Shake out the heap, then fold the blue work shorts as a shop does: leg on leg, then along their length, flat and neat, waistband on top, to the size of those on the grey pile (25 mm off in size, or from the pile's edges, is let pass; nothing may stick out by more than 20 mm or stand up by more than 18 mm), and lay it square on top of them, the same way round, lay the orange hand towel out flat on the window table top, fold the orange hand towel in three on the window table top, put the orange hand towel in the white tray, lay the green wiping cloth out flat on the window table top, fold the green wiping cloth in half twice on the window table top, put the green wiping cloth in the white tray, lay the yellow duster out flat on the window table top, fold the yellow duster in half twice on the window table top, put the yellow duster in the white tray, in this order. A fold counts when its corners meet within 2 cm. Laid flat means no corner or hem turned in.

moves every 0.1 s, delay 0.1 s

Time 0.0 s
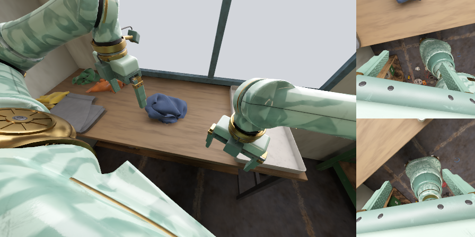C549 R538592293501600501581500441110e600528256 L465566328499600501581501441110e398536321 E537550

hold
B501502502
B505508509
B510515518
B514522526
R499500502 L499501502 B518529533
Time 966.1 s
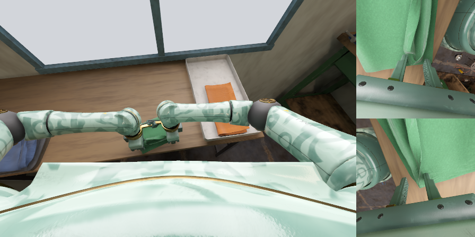C563 R497653299501599489481510598034e565584296 L461653291501600491518491402034e394574281 E500564

hold
hold
hold
hold
hold
hold
hold
R500502499
hold
R500503499
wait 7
L499497501501500500504
L498494502503500500500
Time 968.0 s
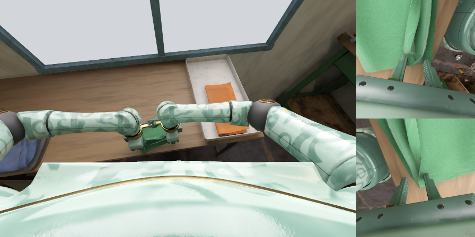C563 R497653299501600490481510598034e565584296 L461653291501600491518491402034e394574281 E500564

L497491503505500500500
L496488503506499501500
L496489503506500501500
L496492503504500501500
hold
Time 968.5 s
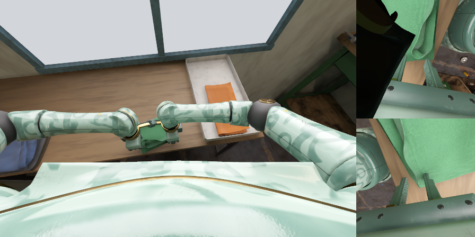C563 R497653299501600490481510598034e565584296 L459648292500600499518499402038e391572280 E500564

L499499501501500500505
L500500500
L500500499500500500497
hold
hold
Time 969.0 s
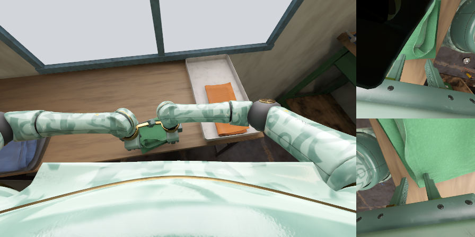C563 R497653299501600490481510598034e565584296 L458648293500600501518501402040e390572279 E500564

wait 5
L501499500501498500505
L502498500503496500509
L504498500505493500500
L505498499506490500506
L505498499506489499500
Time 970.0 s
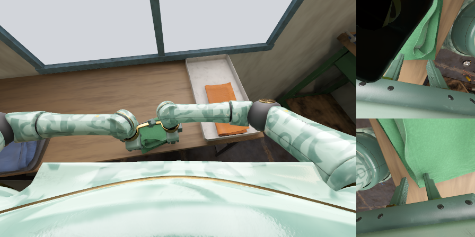C563 R497653299501600490481510598034e565584296 L459647293500600505524505403049e391573279 E500564

L505498500507490499500
L504498500506492500500
L503499499504495500500
L502499500502497500500
L500499500500499500506
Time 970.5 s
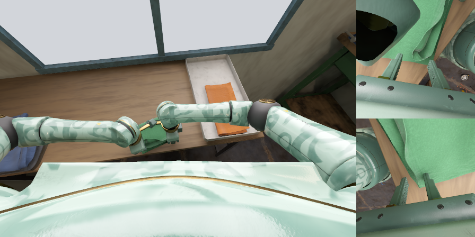C563 R497653299500600490481510598034e565584296 L462646293499599516539515409055e392576278 E500564

hold
L500500500
L500500499500500500497
hold
L500500500
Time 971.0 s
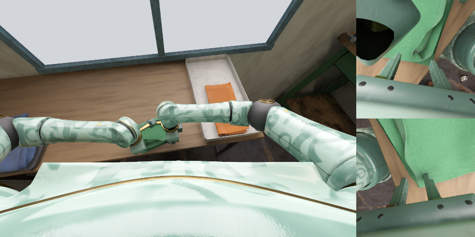C563 R497653299501600490481510598034e565584296 L462646293499599516540515410059e392576278 E500564

hold
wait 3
L501502500499500499500
L502506500498500499503
L502510500496500499500
L503511500495500498490
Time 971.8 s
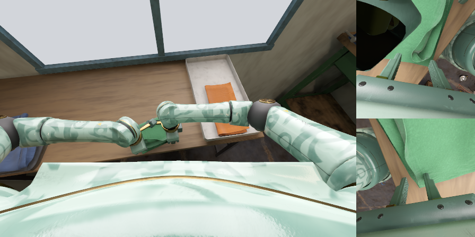C563 R497653299501600490481510598034e565584296 L462647293499599514540513410061e392576278 E500564

L503510500496500498500
L502507499497500498500
L501504499
hold
hold
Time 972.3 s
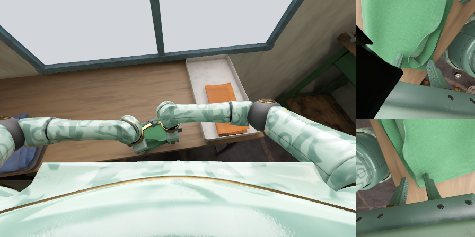C563 R497653299500600490481510598034e565584296 L464652292502600508541506409051e393577278 E500564

L500499501500500500490
L500500500
hold
L500500499
L500499500500500500491
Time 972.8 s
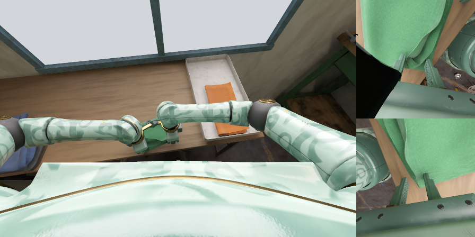C563 R497653299500600490481510598034e565584296 L464652292502600508541506409041e393577278 E500564

L500500500
L500500499
hold
hold
hold
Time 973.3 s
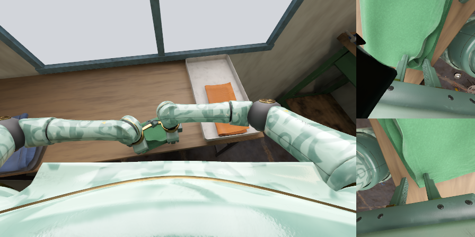C563 R497653299500600490481510598034e565584296 L464652292502600508541506409032e393577278 E500564

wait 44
L500500500500500500490
hold
hold
hold
L500500499500500500490
hold
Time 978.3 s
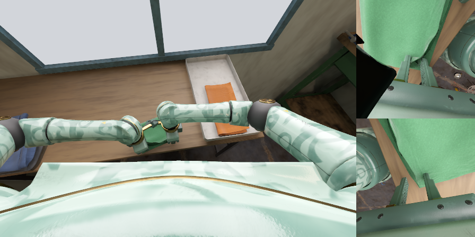C563 R497653299500600490481510598034e565584296 L464652292502600508541506409013e393577278 E500564

hold
hold
L500499500500500500495
hold
hold
hold
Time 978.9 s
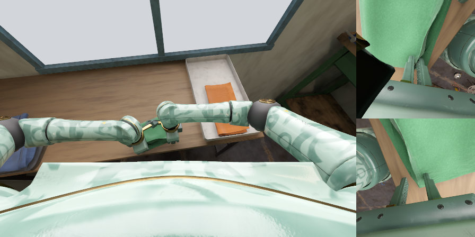C563 R497653299500600490481510598034e565584296 L464652292502600508541506409008e393577278 E500564

hold
L501500500500500500497
L501500500500500500505
L500501500500500500490
hold
hold
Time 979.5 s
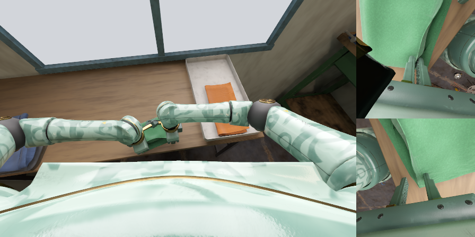C563 R497653299500600490481510598034e565584296 L464652292502600508541506409006e394577278 E500564

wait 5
L500500499501500501500
L500500498503500502500
L500499498506500503500
L501498497508500503500
L501498497508500504500
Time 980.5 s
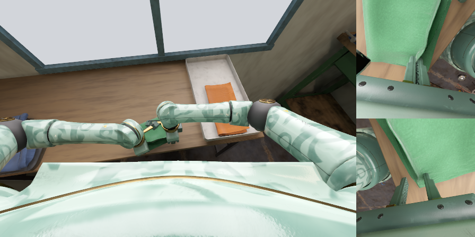C563 R497653299500600490481510598034e565584296 L464651292499599514540513409003e394578277 E500564

L500498497509500504500e506506500
L500498497509500504500
L501498497509500504500
L501499497509500504500
L500500497509500504500
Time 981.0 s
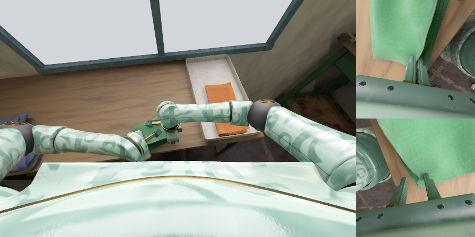C563 R497653299501600490481510598034e565584296 L464650290492595530539531413003e397582276 E500564

L500501496509500504500
L500501496509500504500
L500500496509500504500
L500500496509500504500
L500500497508500503500
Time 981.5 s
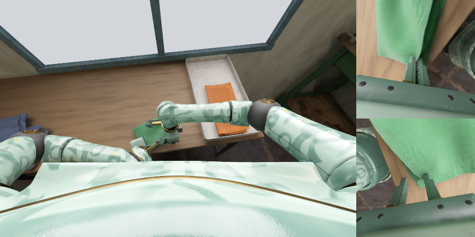C563 R497653299500600490481510598034e565584296 L464650288486588545536547419003e401588272 E500564

L501499498506500503500
hold
hold
hold
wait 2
Le501498504
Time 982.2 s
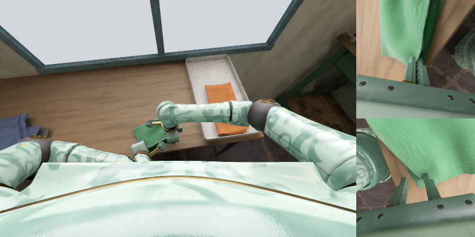C563 R497653299500600490481510598034e565584296 L465650287483584551534554423003e403591270 E500564

Le503494513
Le506491520
L500500500e508489524
L500500500500500500500e509489523
L499500500502500501500
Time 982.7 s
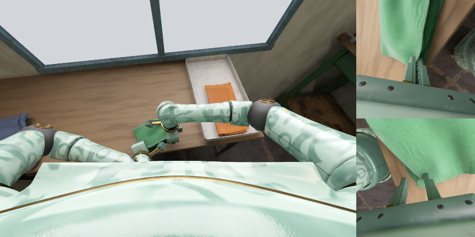C563 R497653299500600490481510598034e565584296 L465650287483584551534554423003e406588277 E500564

L498501499503500502500
L497502498506500503500
L496502499508500503500
L495502499509500504500e504508492
L495501498508500504500
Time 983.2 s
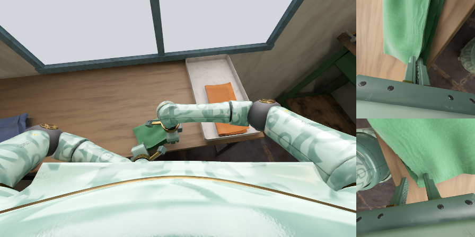C563 R496653299500600490481510598034e565584296 L463651287480578559532562429003e408589277 E500564

L496501498508500504500
L496501498506499503500
R502503500499501499500 L496501498504499502500
R500500500500500500500 L500500500499500500500
hold
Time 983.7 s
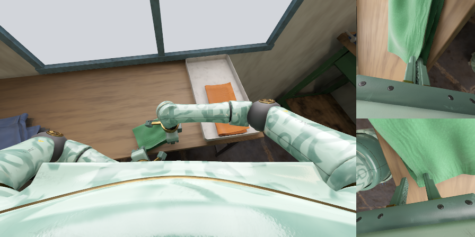C563 R496653299500599489481510598034e565584296 L462652287477570567529571436003e409593273 E500564

hold
hold
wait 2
L500500500500500500509
L501500500499500500515
L501499499498500499505
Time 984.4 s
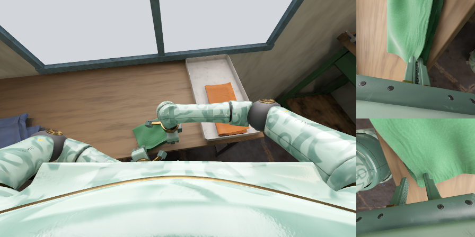C563 R496653299500599490480510598034e565584296 L463652287477572566529570434016e409592274 E500564

L500500499497500499500
L500499500498500499504
L501499500498500499500
Le503495509
Le507493515
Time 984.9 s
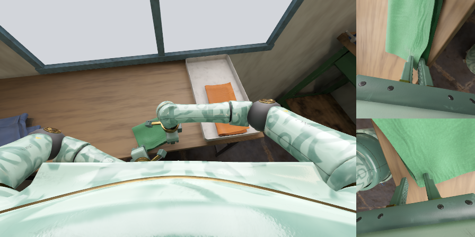C563 R496653299500599490480510598034e565584296 L463651287479575563530566431011e409591275 E500564

L500500500499500500503e507493515
L501500499496500499500
L502499496492499497500
L502500493488499495500
L503501491486500494500
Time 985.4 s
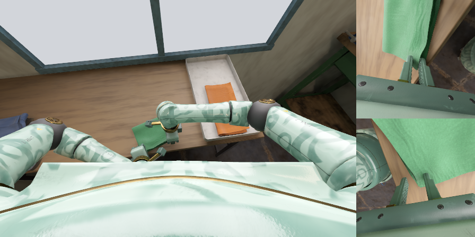C563 R496653299500599490480510598034e565584296 L463651286481580556533560427014e410587282 E500564

L504500491485500493500
L504500491484500493503
L505500492484500493500
L504499493485500493500
L503499494488500495500
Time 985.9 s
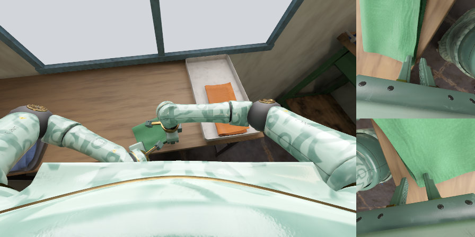C563 R496653299500599490480510598034e565584296 L466652281492594532538533414017e405579287 E500564

L502499495492500497500
L501499498496500498500
hold
L500500500
hold
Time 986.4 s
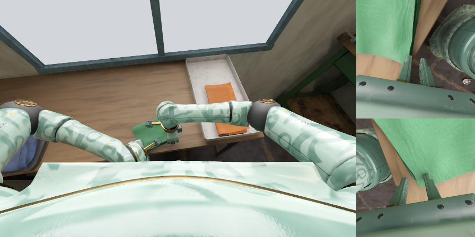C563 R496653299500599490480510598034e565584296 L466651279496597522540522411017e402575288 E500564

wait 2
L500497500499500499503
L500495501497500499494
L498494504494500498500
L497495507493500498491
L497497509492500498500
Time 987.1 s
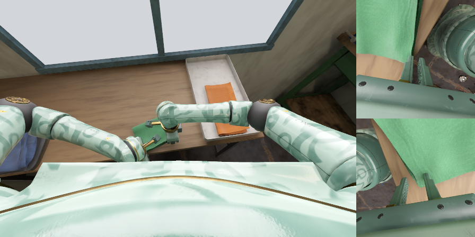C563 R496653299500599490480510598034e565584296 L466649280499599516540516410010e400573288 E500564

L497499510492500499500
L496500511493500499500e495486505
L496501510494500499500
L498504507495500499500
L500507505497500499500
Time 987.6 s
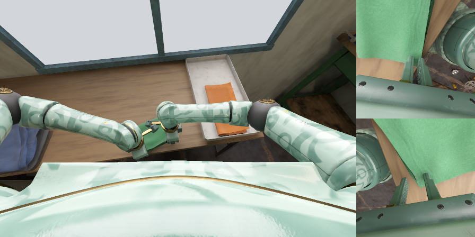C563 R496653299500599490480510598034e565584296 L464650286501600504540503409010e397566291 E500564

L500507502
L500505500
L500503500
L501501500500500500497
hold
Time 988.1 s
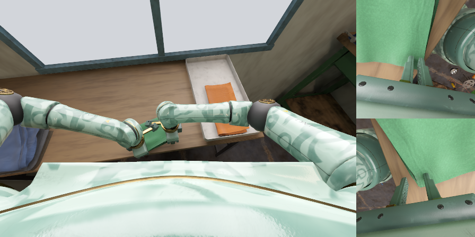C563 R496653299500599490480510598034e565584296 L464653287501600502540501408010e398566290 E500564

hold
L500500500500500500506
hold
hold
L500499499500500500497
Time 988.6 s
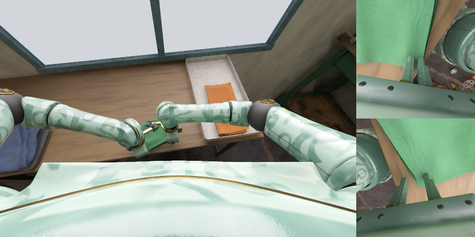C563 R496653299500599490480510598034e565584296 L464653287501600502540501408009e398567290 E500564

hold
L500501500500500500507
L500502500
L500503500
L500503500500500500497
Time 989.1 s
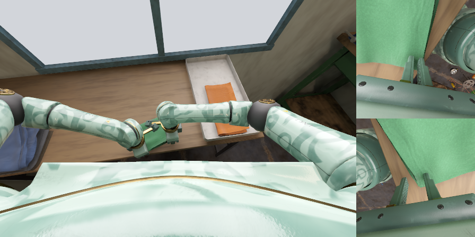C563 R496653299500599490480510598034e565584296 L464653286501600502540501408009e398567290 E500564

L500503500
L500502500500500500507
L500502500
L500503500
hold
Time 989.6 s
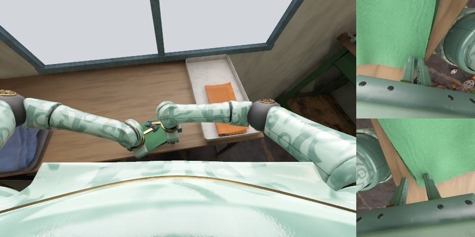C563 R496653299500599490480510598034e565584296 L464654287501600502540501408008e398567290 E500564

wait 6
L500503499
hold
hold
R500496500 L500498499
R500492500 L499493500500500500504
R499487502500498500500 L498488502
R498485505501496501503 L497484504500500499511
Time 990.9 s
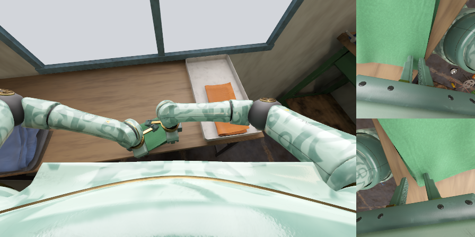C563 R496651299500599490480510597034e565583296 L464652287501600502540501408012e398567290 E500564

R495486511503494502500 L495485508
R494489515503491503500 L494489512501499499512
R493490517503490503500 L493490514
R493490518504490503503 L492489514501500499505
R494493514503492503500 L494490512
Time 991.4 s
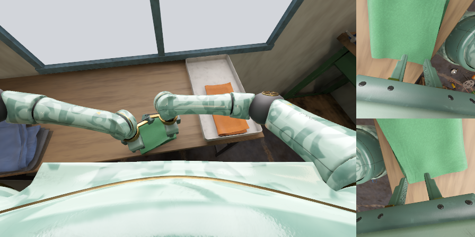C563 R493644306497600494466504594040e565580299 L461646292503600503541501409040e393561290 E500564

R496495510502494502500 L496494508500500499500
R498497505 L498497504
R499499502501499501500
R500500500
L500500500
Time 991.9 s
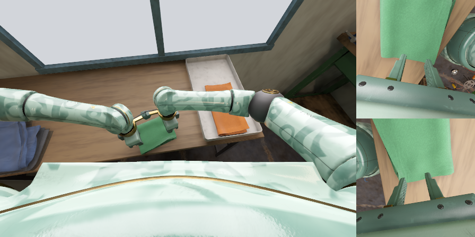C563 R492643310494600497459500591040e564578300 L459643295504600503541501409040e391558289 E500564

hold
hold
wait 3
R497503504500499499500 L499503504500499501500
R493506509501498498500 L498507508500498501500
R489511512501498498500 L497511512499498501500
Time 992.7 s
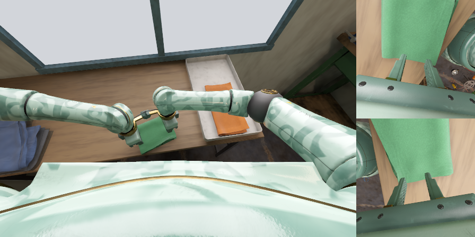C563 R491644311495600497458501591040e563579300 L459644297503600503542502409040e391558289 E500564

R488514513501498498500 L496514513499497502500
R491515510501498499500 L497515509
R495513506 L499513504500499501500
R498509502 L500510501
R500505501 L499507501
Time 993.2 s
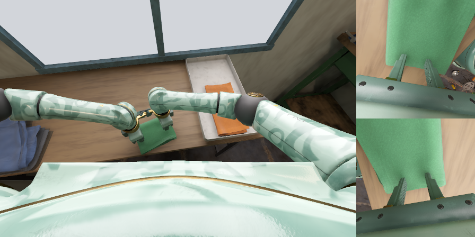C563 R486651316498600498455501589040e555580298 L457652301501600502544501410040e394561290 E500564

R501503500 L499504500
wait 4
R500500500
L500500499
R500501499 L500501499
L500501500
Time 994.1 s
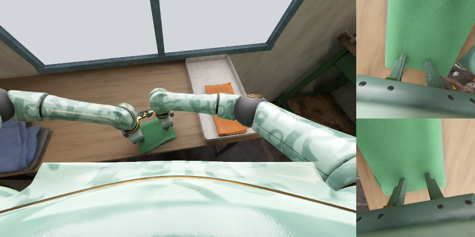C563 R487652317497600498455500589040e555581298 L457653301501600502544501410040e394562290 E500564

R500501500
L500500500
hold
R500500499 L500501499
hold
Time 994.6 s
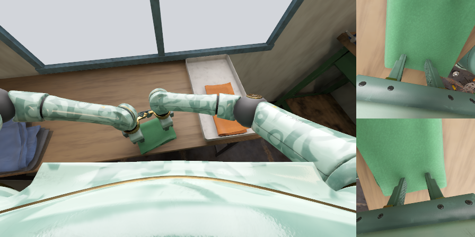C563 R487653317497600498455500589040e554581298 L457654301501600502544501410040e394562290 E500564

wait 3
R500500500
R500501500 L500500500
hold
hold
R500501499 L500501500
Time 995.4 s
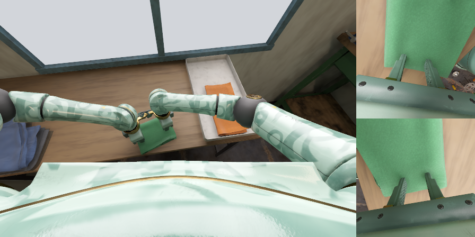C563 R486653317497600498455500589040e554581297 L457654301501600502544501410040e395563290 E500564

hold
hold
R500501500
L500501500
hold
hold
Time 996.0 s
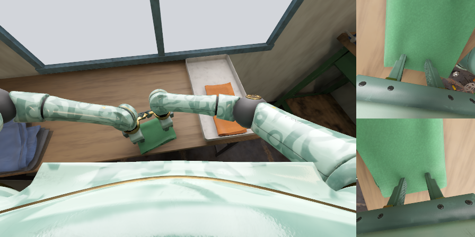C563 R486654317497600498455500589040e554581297 L457655301501600502545501410040e395563290 E500564

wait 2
R501500498 L501500499500501500500
R503500497500501500500 L502500498500502500500
R504501495500503500500 L503500497500503500500
R505501493500504500500 L504501496500503500500
R506500492500504500500 L504500496500504500500
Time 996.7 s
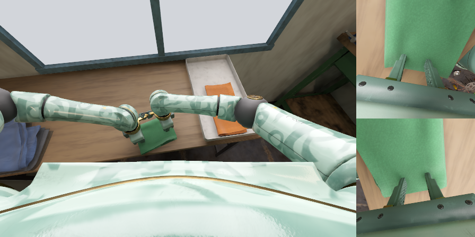C563 R487654315497600499457500590040e555582297 L458654301501600502542502409040e395563290 E500564

R506500492499503500500 L504500496500504500500
R506501492499504500500 L504501496500504500500
R505501492500504500500 L504500496500504500500
R505500492500504499500 L504500496499504500500
R505500492500503499500 L504500496499503500500
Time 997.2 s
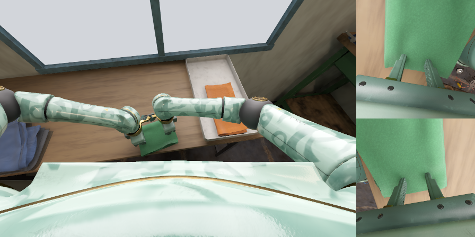C563 R490654311497600499464500593040e559583297 L460654299501600502536502407040e396564291 E500564

R505501492500503500500 L503500497500503500500
R505501493500504500500 L504500496500504500500
R506500492500504500500 L504500496500504500500
R506501492499504500500 L504501496500504500500
R505501492499504500500 L504500496500504499500
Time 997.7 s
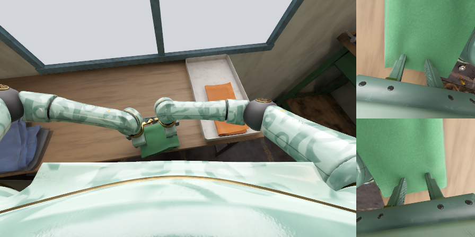C563 R493654307497600499470500595040e563584296 L462654297501600502529501404040e398564292 E500564

R505500492500504500500 L504500496500503499500
R505501492500503500500 L504501496500503500500
R505501492500503500500 L504500496500504500500
R505500492500504500500 L504500496500504500500
R505500492500504500500 L504501496500503500500
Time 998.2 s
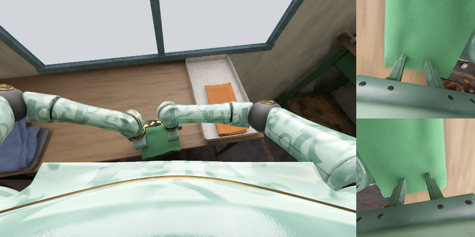C563 R496654303497600499476500597040e566585295 L464654295502600502523501403040e399565292 E500564

R505501492499504500500 L504500496500503500500
R505501492499503500500 L504500496500504500500
R504501493500502500500 L503500497500503500500
R503500495500502500500 L503500497500502500500
hold
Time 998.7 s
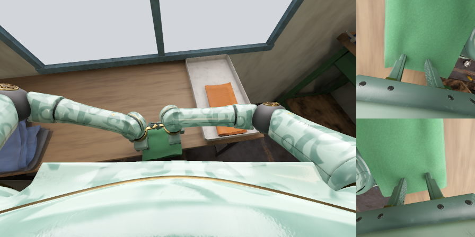C563 R498654300497600499482500598040e569586294 L465654294502600502516502401040e400566293 E500564

hold
hold
hold
R500497499500500500505 L500496500500500500506
R499493500500500500507 L500491499500500500508
R499488501 L500485499
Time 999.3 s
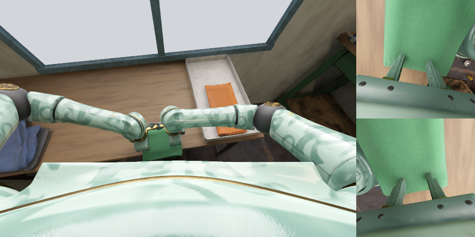C563 R498653299497600499484500599047e570585294 L466653293502600502516501401048e401566293 E500564

R500484501500500500503 L500482499
R501485500 L499484499
R501489499 L499489500
L499494500
R500498500 L500498499499500500505
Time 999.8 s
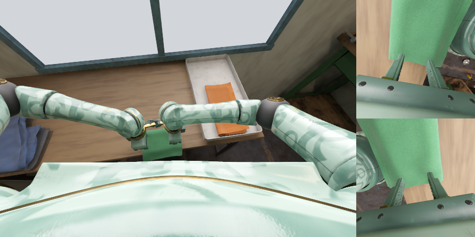C563 R498646299497600499484500599050e570583297 L466646293502600502516502401048e399562294 E500564

hold
L500500500500500500497
hold
hold
hold
B499500500
